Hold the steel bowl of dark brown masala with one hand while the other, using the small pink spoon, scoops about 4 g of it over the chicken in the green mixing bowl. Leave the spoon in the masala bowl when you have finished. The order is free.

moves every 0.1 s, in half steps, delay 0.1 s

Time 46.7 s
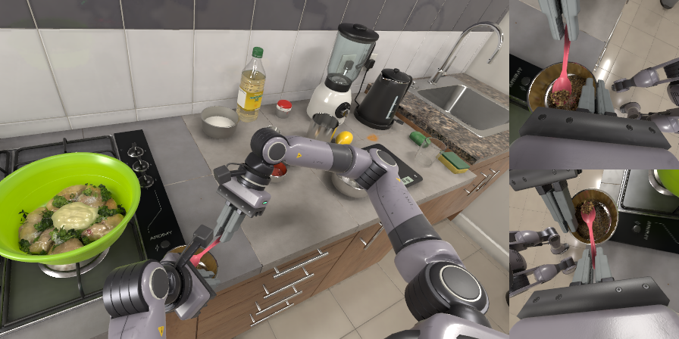C543 R501629331467583455424505564011e587602370 L499635311542579544570502428008e498614221

R515490517498502506500
R520474536496506511500
R513460548494512515500
R475452548496518511500
R430450541498522506500e449488499 Le500500500
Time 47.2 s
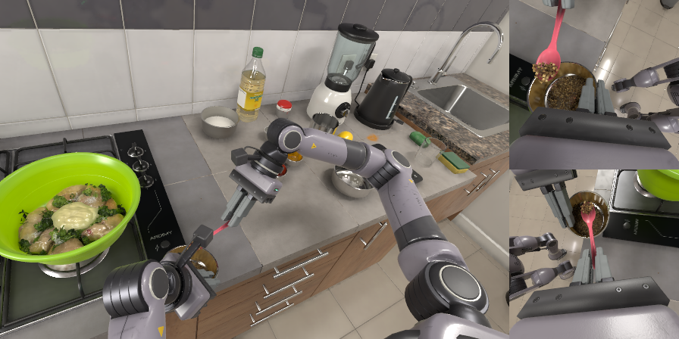C543 R502621340456578455429500571011e594601370 L499635310542579544570503428008e498614221

R401460534499524502500e420486496
R392470533502526501500e409486490
R389484531502526501500e403488483
R385496530502524501500e408490477
R387502531502524501500e408488470
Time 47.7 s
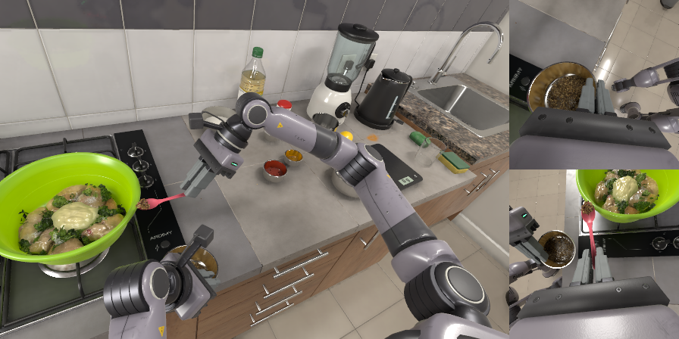C543 R474614349447577465446501584011e571598367 L499635311542579544570502428008e498614221

R389502530504524501500
R403500528517516505500
R422498529529506507500
R445494526538496508500
R463492522540492507500
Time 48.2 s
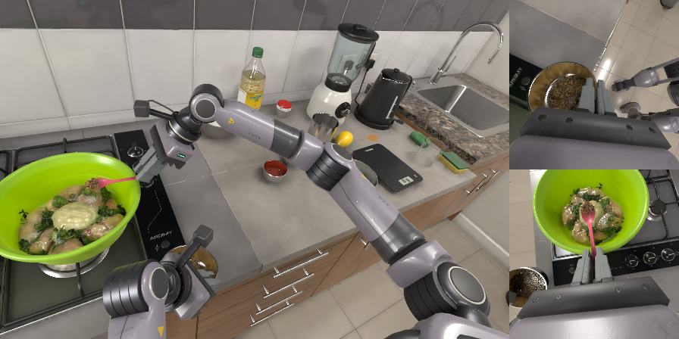C543 R452614356441579484454484588011e552593358 L499635311542579544570502428008e498614221

R474492518540490507500
R479490515538488506500
R482490512536488506500
R483490510536488506500
R485490511536488506500
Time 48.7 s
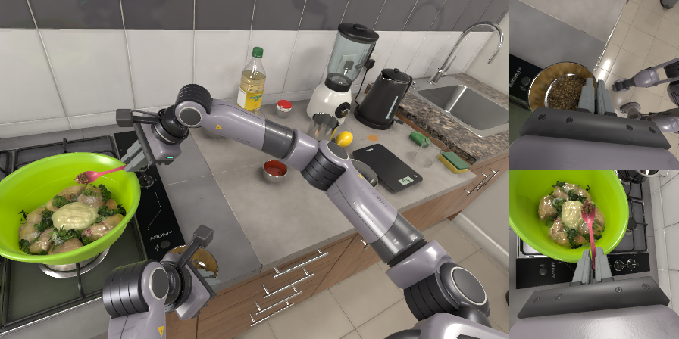C543 R447611360437578503449456573011e550591356 L499635310542579544570502428008e498614221

R485490511538488506500
R486488509538488506500
R486488507536488508500
R486488507536488508500
R486490507536488506500
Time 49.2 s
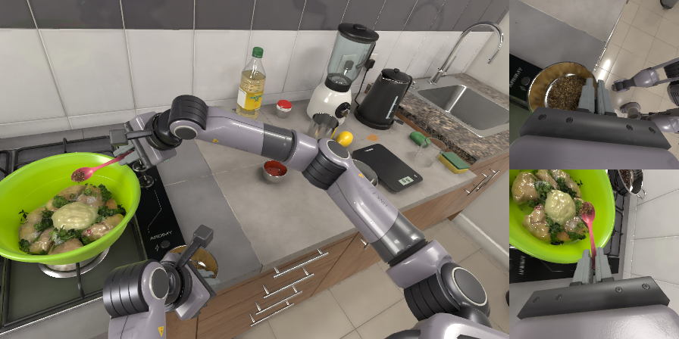C543 R442608363431568523445429545011e550590356 L499635311542579544570502428008e498614221

R488488504536490506500
R488488502536490506500
R488488504536488506500
R488490504536488506500
R488490502536488506500
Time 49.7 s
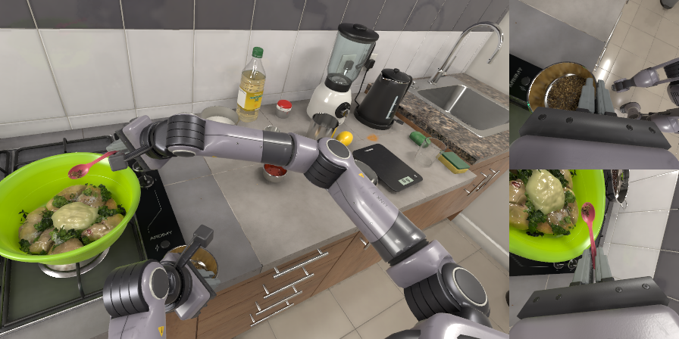C543 R439606363425556535446417516011e550589356 L499635311542579544570502428008e498614221

R489490500536488506500
R490490498535488505500
R492492499530490505500
R494494498522492504500
R496498499514496503500
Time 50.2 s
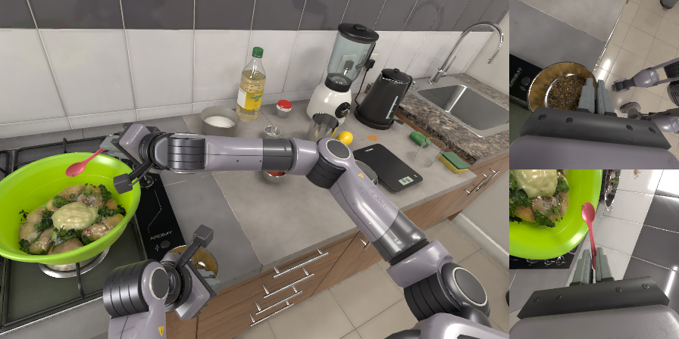C543 R437603363418539542451415483011e551590357 L499635311542579544570502428008e498614221

R498498499
R500500500502500501500
hold
hold
hold
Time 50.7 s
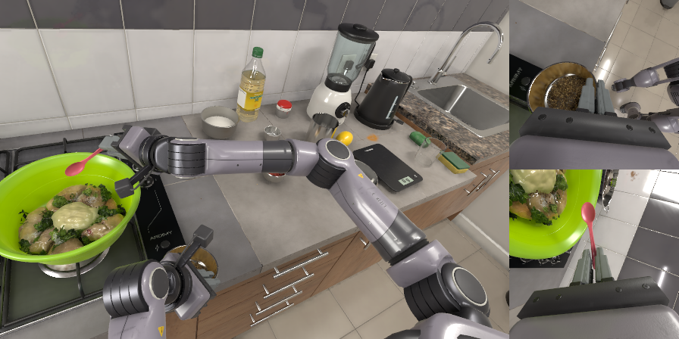C543 R436603363417537543452415480011e551590357 L499635310542579544570502428008e498614221

hold
hold
hold
hold
hold
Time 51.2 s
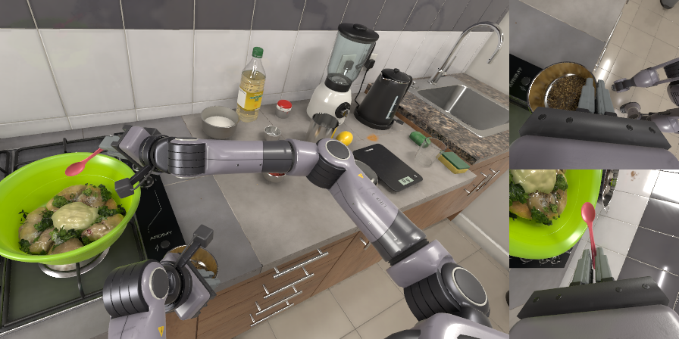C543 R436603363417537543452415480011e551590357 L499635311542579544570502428008e498614221

hold
hold
hold
hold
hold
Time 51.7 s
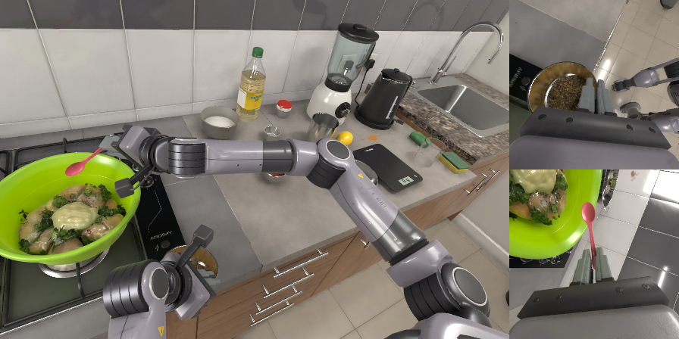C543 R436603363417537543452415481011e551590357 L499635311542579544570502428008e498614221

hold
hold
hold
hold
hold
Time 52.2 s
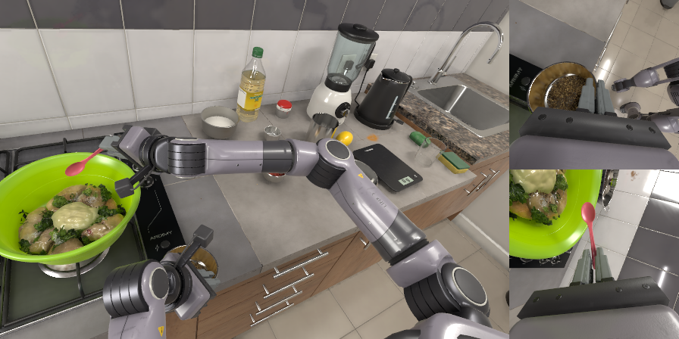C543 R436603363417537543452415481011e551590357 L499635311542579544570502428008e498614221

hold
hold
hold
hold
hold
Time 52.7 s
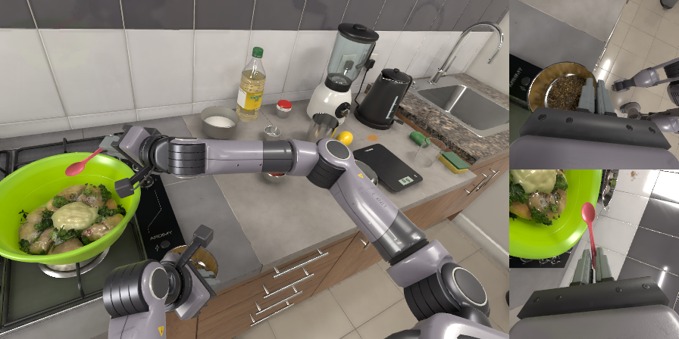C543 R436603363417537543452415480011e551590357 L499635311542579544570502428008e498614221

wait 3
R506498496497502497500
R516498493494504493500
R530496484487508490500e510480502
R545496479482512486500
R556494473477516482500
R560494468473516481500
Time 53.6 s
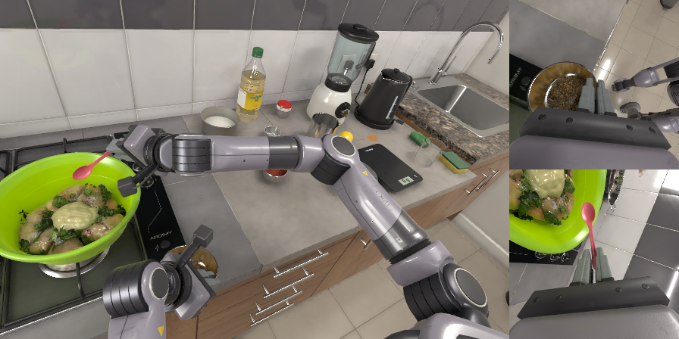C543 R442602360423546544445417491011e553587357 L499635310542579544570502428008e498614221

R561494466472516478500
R563496467472518478500
R563496467472518478500
R564498469472518478500
R563500471472518478500
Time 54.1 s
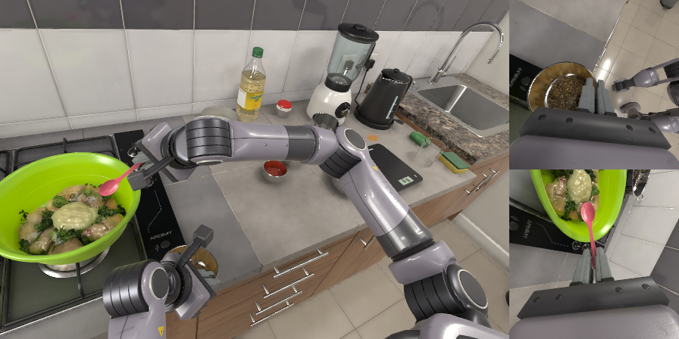C543 R460601351442571539431431522011e556581357 L499635310543579544570502428008e498614221

R562504473472518478500
R562508475473518481500
R563512477473518481500
R562516479472518478500
R561518481472518478500
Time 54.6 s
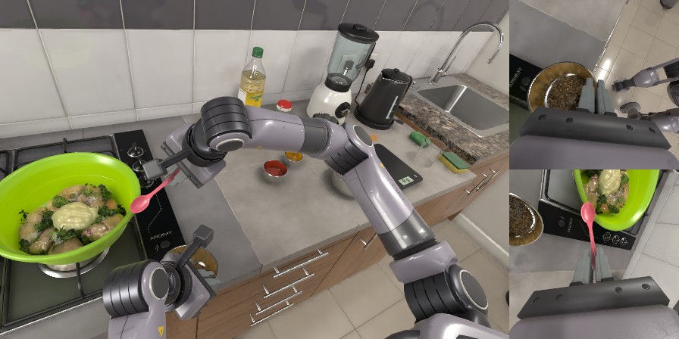C543 R477603344462588527426453548011e559580359 L499635311543579544570502428008e498614221

R562520484472516478500
R562522486472516478500e523506513
R562524486471518480500
R560526485473518481500
R559528487474516479500
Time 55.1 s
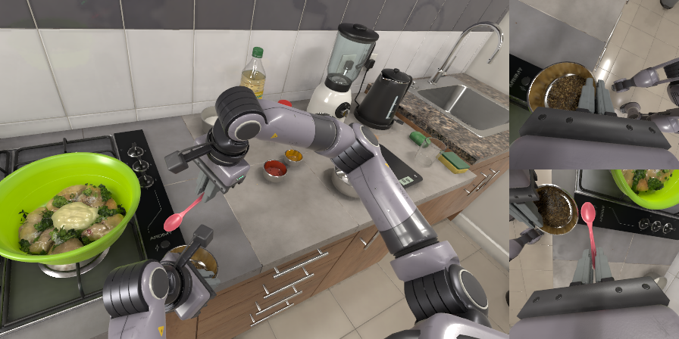C543 R493609340482598507429482568011e565583363 L499635310542579544570502428008e498614221

R555528485474516479500
R539534479475516482500
R520538471480512486500
R504532474488506491500
R494518483
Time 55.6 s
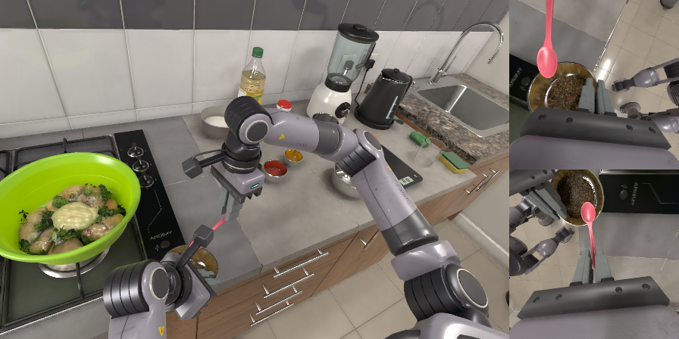C543 R504618335498599488437508577011e568588365 L499635311542579544570502428008e498614221

R492508493
hold
R500500500
hold
R500502500
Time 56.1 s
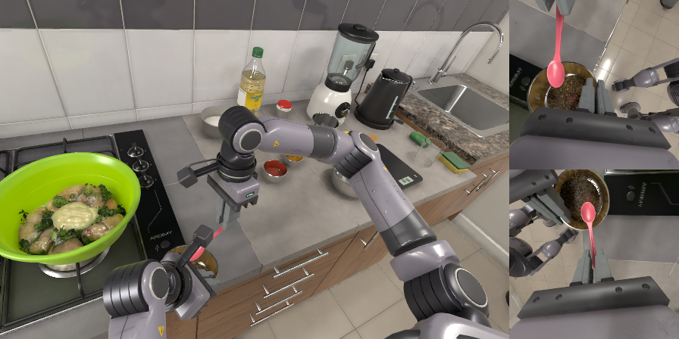C543 R503619333498599487437509578011e567588365 L499635310542579544570502428008e498614221

R496516500504494495500
R492532499507488488500
R486538499507490488500
R486532499506496491500
R490524498
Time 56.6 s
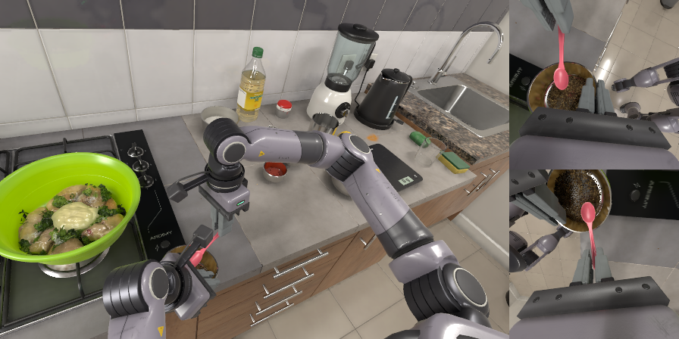C543 R500626333506599492434510574011e561590362 L499635311542579544570502428008e498614221

R494520493
R493514491495502507500
R493512491490502513500
R493512491486502518500
R494512489484502519500
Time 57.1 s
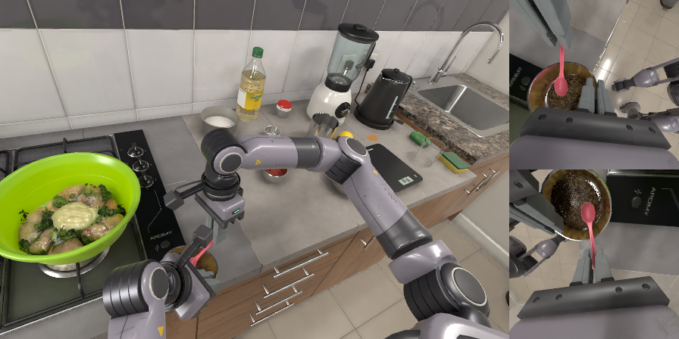C543 R498630331499599487434509574011e564593364 L499635310542579544570502428008e498614221

R490512487482502519500
R488510487484502518500
R490508487488502515500
R494506489489502513500
R495504491489502511500
